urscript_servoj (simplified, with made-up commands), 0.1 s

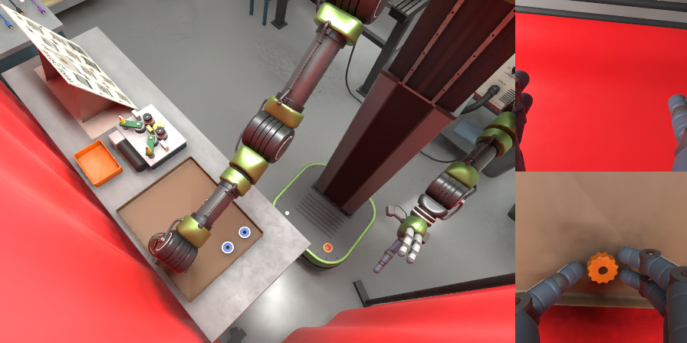R joints -4 43 41 -33 -81 -92, 705 -220 879, -3 12 -99, -18 98 13, 34, tips 0 -26 146, 12 24 147, -12 25 147. L joints -7 -55 140 -11 -31 14, 360 215 1068, 100 0 7, 7 0 -100, 126, tips 0 75 145, 12 -74 147, -12 -74 147. Torso joints 694. Base. Camera 721 22 1857, -36 -24 -90, -67 74 7
right: servoj([-0.0681, 0.7451, 0.7142, -0.5747, -1.4171, -1.6082])
right: rq_move(187)
right: set_thumb([0.000, -0.026, 0.146])
right: set_index([0.012, 0.024, 0.147])
right: set_middle([-0.012, 0.025, 0.147])
left: servoj([-0.1215, -0.9654, 2.4471, -0.1919, -0.5480, 0.2380])
left: rq_move(0)
left: set_thumb([0.000, 0.075, 0.145])
left: set_index([0.012, -0.074, 0.147])
left: set_middle([-0.012, -0.074, 0.147])
set_torso([0.694])
set_base([0.000, 0.000, 0.0000])

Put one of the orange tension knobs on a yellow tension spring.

right: servoj([-0.0691, 0.7483, 0.7015, -0.5765, -1.4074, -1.6004])
right: set_index([0.012, 0.025, 0.147])
